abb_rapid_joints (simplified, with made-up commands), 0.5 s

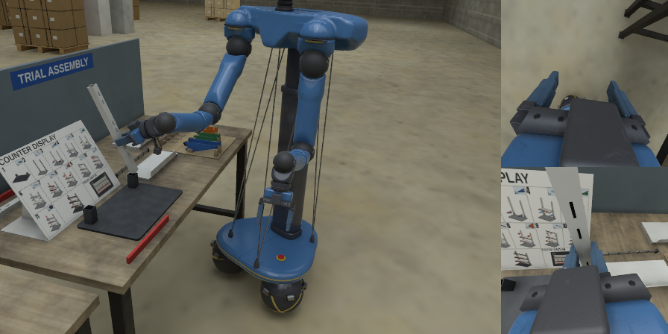R joints -21 42 64 -63 -94 59, 713 -184 960, 38 -81 -45, -83 -52 23, 25. L joints 26 0 112 0 -91 6, 463 396 761, 31 14 -94, 51 -86 4, 94. Torso joints 587. Base. Camera 1378 1167 1537, -65 -63 -42, -71 70 4
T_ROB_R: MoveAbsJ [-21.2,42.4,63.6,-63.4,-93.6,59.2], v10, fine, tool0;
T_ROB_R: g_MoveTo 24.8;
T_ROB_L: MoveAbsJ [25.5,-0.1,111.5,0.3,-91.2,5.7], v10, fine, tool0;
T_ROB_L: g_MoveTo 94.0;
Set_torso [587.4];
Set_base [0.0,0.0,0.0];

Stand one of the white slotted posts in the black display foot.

T_ROB_R: MoveAbsJ [-20.8,43.7,60.0,-63.4,-92.0,61.2], v30, fine, tool0;
T_ROB_R: g_MoveTo 0.0;
T_ROB_L: MoveAbsJ [25.6,-0.1,111.6,0.4,-91.2,5.6], v10, fine, tool0;
Set_base [0.1,0.0,0.0];
